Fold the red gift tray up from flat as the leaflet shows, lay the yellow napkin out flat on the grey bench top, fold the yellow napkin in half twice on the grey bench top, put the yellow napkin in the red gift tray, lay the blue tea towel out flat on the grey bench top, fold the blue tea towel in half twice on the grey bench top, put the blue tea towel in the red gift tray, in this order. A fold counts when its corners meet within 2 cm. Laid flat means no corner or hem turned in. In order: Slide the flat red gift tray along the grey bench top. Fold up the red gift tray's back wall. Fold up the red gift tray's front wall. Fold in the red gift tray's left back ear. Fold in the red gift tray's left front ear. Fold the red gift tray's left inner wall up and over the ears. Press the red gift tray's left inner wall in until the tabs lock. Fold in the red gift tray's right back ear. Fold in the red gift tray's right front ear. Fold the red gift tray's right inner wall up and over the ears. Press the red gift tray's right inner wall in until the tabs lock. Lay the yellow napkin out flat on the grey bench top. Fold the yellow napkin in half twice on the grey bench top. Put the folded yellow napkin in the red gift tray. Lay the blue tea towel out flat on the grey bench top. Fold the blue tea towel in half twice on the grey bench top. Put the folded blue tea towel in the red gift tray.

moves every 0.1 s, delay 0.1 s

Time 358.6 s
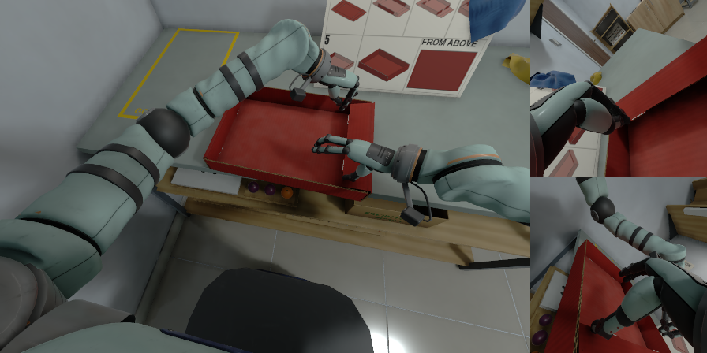C563 R534595301459586529428449547081t515496603i518589604m503589605e628563236 L550594341525597499403525501000t509459602i516464603m502458605e457570306 E512548

L515508502
Rt500498500 L507509500
L502507499
L500505499500500500500
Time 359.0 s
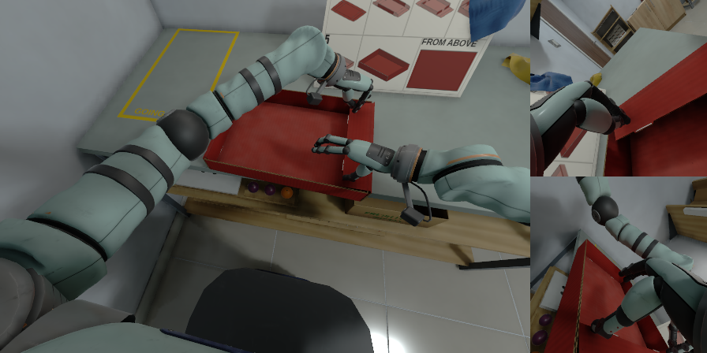C563 R534595301459586529428449547081t515496603i518589604m503589605e628563236 L556597342526597500403526501000t509459602i516464603m502458605e461570304 E512548

Rt499498499 L499504499
L499503499
Rt499498500
Rt499496501 L499502500
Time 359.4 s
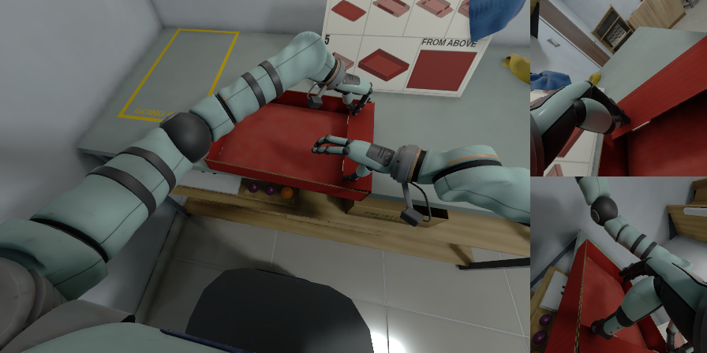C563 R534595301459586530428449547081t514494602i518589604m503589605e628563236 L556599342526597500403526501000t509459602i516464603m502458605e462571304 E512548

Rt499496501
Lm502507497
Rt499497499
Rt499497499
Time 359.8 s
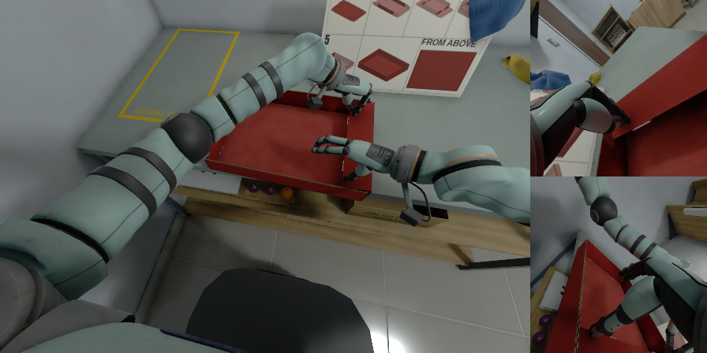C563 R534595301459586530428449547081t513492604i518589604m503589605e628563236 L556600342526597500403526501000t509459602i516464603m502458605e463571304 E512548

Rt499496499
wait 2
Rt499497498
Rt499497498
Rt499499499i500496501m500499500
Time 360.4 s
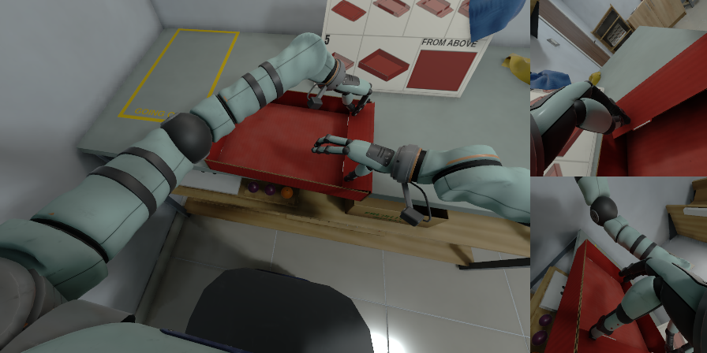C563 R534595301459586530428449547081t513490603i518589604m503589605e628563236 L556600342526597500403526501000t509459602i516464603m503457605e463571304 E512548

R500495499t499506502i500489502m500493500
R502490500499499498500t500511502i500485501m500488500
R504486501498497497500i500487500m500488500
R507484502497496496500t500510500i500490500m500488500
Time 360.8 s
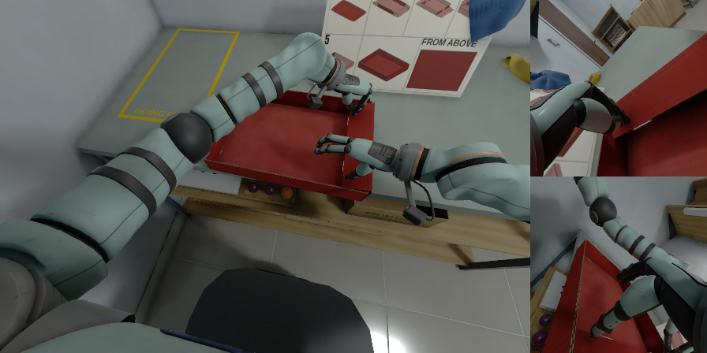C563 R535592302460587528427451547069t513497605i518577606m503581605e629558237 L556600342526597500403526501000t509459602i516464603m503458605e463571304 E512548

R512486504497495495500t500508500i500496500m500489500
R517491506498494494500t500509500i500495500m500495500
R519495508498494494500t500503500m500495500
R520496508497493495500t500502500
